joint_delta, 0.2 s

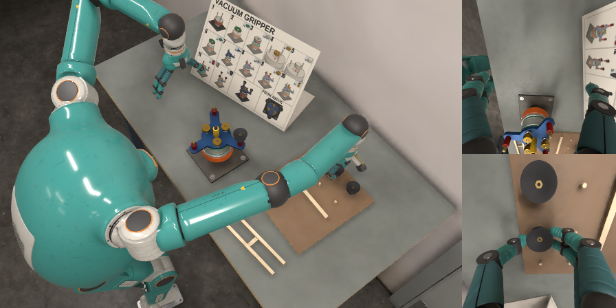R joints 111 40 -88 31 -76 87 9, 687 -248 43, 0 0 -100, -99 -10 0, 33, tips 0 -26 146, 12 24 147, -12 24 147. L joints 126 85 -81 125 -65 90 72, 384 218 164, -1 0 -100, 100 9 -1, 126, tips 0 84 140, 12 -83 141, -12 -83 141. Torso joints 418. Base. Camera 63 -672 1284, 25 44 -86, 87 -50 0

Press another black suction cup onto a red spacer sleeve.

R500500500500500500500484t500508497i500496498m500495498 Lt500501500i500501500m500500500 B500500500
